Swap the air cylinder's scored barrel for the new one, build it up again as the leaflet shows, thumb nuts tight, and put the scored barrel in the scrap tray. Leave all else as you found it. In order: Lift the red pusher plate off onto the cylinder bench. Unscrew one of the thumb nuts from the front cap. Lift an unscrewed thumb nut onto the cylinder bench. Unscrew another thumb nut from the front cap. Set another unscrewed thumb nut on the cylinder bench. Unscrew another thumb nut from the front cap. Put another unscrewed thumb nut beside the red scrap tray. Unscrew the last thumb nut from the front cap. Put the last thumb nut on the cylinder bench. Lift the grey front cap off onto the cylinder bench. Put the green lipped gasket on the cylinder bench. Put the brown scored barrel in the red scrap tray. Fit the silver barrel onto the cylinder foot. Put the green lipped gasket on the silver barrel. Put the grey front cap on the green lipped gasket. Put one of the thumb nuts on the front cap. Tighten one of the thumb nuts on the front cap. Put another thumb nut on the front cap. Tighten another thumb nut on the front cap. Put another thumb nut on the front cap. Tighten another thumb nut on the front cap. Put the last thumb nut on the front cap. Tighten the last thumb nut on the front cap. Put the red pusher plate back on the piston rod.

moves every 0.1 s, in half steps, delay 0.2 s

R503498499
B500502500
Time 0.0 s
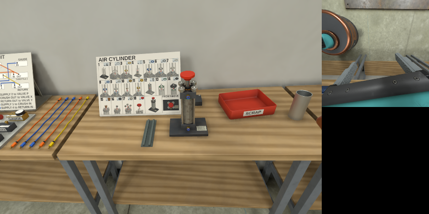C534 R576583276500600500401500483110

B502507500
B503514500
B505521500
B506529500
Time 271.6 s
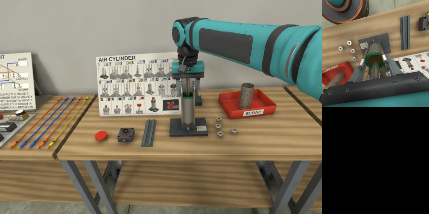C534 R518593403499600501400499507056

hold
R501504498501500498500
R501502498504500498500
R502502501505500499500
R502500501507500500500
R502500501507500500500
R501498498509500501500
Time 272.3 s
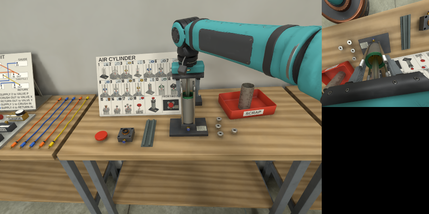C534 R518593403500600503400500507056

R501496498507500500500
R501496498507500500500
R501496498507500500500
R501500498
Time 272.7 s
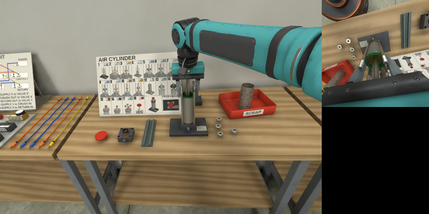C534 R518593404500600507400500507056

R501504498
R501508498
hold
hold
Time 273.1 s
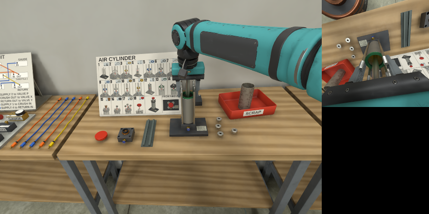C534 R518593404500600509400500507056

hold
hold
hold
R501506498500500500512
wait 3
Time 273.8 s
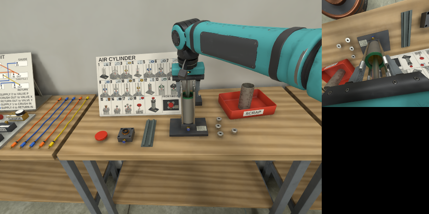C534 R518593404501600509400500507068

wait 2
R501484498
R501458498
R501424498
R501400498
R501392498
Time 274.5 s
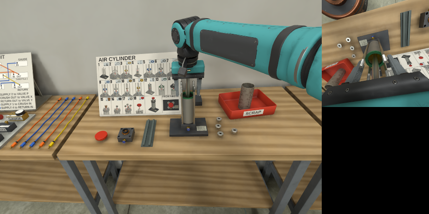C534 R518589404501600509400500507068

R498396499500500500506
R484414495
R465438493
R431472487498500499500
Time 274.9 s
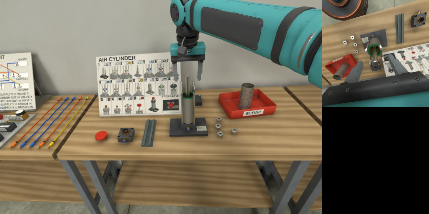C534 R518572404500600510400500507074

R404500485496500500500
R383524482
R375540479495500501500
R373552478
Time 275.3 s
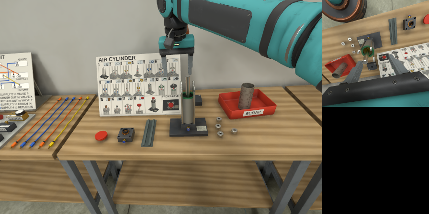C534 R504570402501600508400500507074

R374560477495500501500
R378568479
R382574479495500501500
R386580481
